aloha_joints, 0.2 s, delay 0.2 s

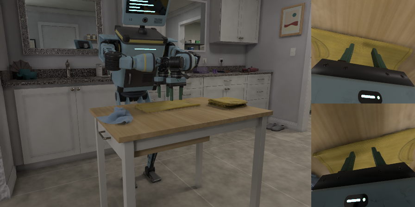R joints 100 14 -89 100 73 -90 85, 430 0 822, 0 0 -100, -2 100 0, 50. L joints 101 6 -82 66 -107 89 60, 568 8 822, 0 0 -100, 2 -100 0, 52. Torso joints 404. Base. Camera 1597 -646 1017, -88 44 -18, 45 89 -1
[1.758, 0.101, -1.439, 1.145, -1.866, 1.547, 1.050, 0.47, 1.745, 0.248, -1.554, 1.748, 1.282, -1.565, 1.477, 0.45, 0.404, 0.000, 0.000, 0.000]

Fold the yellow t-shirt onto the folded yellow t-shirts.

[1.721, 0.085, -1.458, 1.114, -1.889, 1.507, 1.052, 0.47, 1.715, 0.246, -1.595, 1.726, 1.246, -1.517, 1.470, 0.45, 0.405, 0.000, 0.000, 0.000]
